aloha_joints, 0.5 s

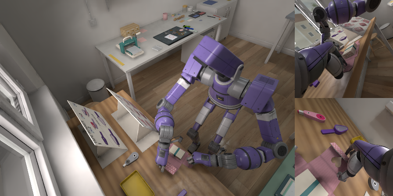R joints 80 16 -40 89 32 -86 19, 607 -45 42, -8 -3 -100, 93 36 -8, 44, tips 14 6 121, 15 87 122, 6 43 75, -10 40 66. L joints 47 40 -30 112 77 -40 -42, 490 56 11, 30 -42 -86, -36 78 -51, 0, tips 21 -44 80, 17 -47 124, 6 -44 74, -10 -40 66. Torso joints 344. Base. Camera 896 188 1001, -47 -50 -73, -66 74 -9
[0.816, 0.707, -0.524, 1.952, 1.349, -0.698, -0.738, 0.00, 0.021, -0.044, 0.080, 0.017, -0.047, 0.124, 0.006, -0.044, 0.074, -0.010, -0.040, 0.066, 1.393, 0.276, -0.698, 1.553, 0.555, -1.493, 0.337, 0.46, 0.014, 0.006, 0.121, 0.015, 0.087, 0.122, 0.006, 0.043, 0.075, -0.010, 0.040, 0.066, 0.344, 0.000, 0.000, 0.000]

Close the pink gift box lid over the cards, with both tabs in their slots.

[0.815, 0.705, -0.530, 1.941, 1.351, -0.702, -0.749, 0.00, 0.021, -0.044, 0.080, 0.018, -0.043, 0.122, 0.006, -0.044, 0.074, -0.010, -0.040, 0.066, 1.335, 0.346, -0.667, 1.813, 0.565, -1.625, 0.420, 0.46, 0.015, 0.006, 0.121, 0.015, 0.088, 0.122, 0.006, 0.043, 0.075, -0.010, 0.040, 0.066, 0.344, 0.000, 0.000, 0.000]
